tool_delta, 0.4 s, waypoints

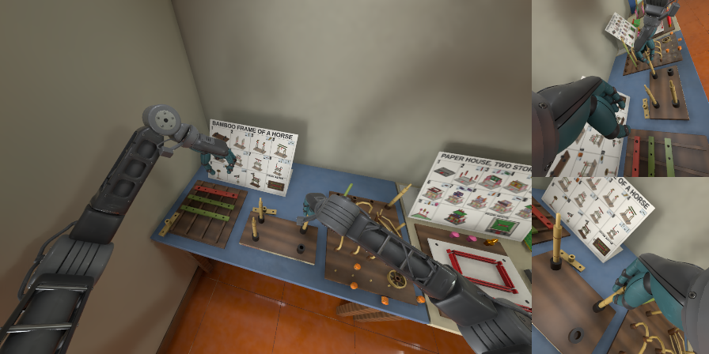R 152 566 302, 0 100 -1, 1 1 100, 6, tips 15 36 124, 24 55 126, 6 59 125, -10 41 62. L -150 435 399, 0 100 -1, -96 0 -26, 36, tips 15 -21 124, 24 -72 125, 6 -72 125, -10 -40 66. Base. Camera 716, 0 76 65, 100 0 0

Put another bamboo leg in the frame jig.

R500500510500500500494t500504499i499498499m500498499r500499501 L500500500500500500499t500499500i500500500m500501500r500500500
